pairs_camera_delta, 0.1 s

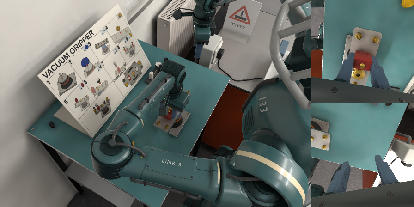R 152 -198 973, -1 56 83, 3 -83 56, 50. L 46 32 925, -1 57 82, -87 -42 27, 31. Base. Camera 892, 1 -57 -82

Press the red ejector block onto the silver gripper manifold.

R: position x=+0 y=+0 z=+0 | L: position x=+0 y=+2 z=+3 rotation rx=-0.1 ry=+0.0 rz=+0.0 grip=-31
